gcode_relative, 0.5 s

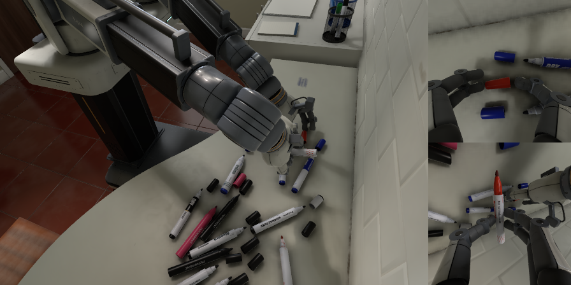R 647 -302 102, 22 53 -82, -14 85 51, 11, tips 0 -14 145, 12 14 146, -12 14 146. L 680 -167 7, 61 4 -80, -13 -98 -15, 47, tips 0 32 129, 12 -32 130, -12 -32 130. Camera 657 -664 536, -31 58 -75, 93 36 -10

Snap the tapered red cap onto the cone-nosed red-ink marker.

T1 G91 G1 X0.0 Y0.0 Z0.0 A0.0 B0.0 C0.0 S0.0
T2 G91 G1 X0.5 Y0.2 Z1.8 A0.0 B0.0 C0.0 S30.1
T2 M100 (thumb) 0.0 -6.7 -0.1
T2 M100 (index) 0.0 7.3 -0.1
T2 M100 (middle) 0.0 7.3 -0.1
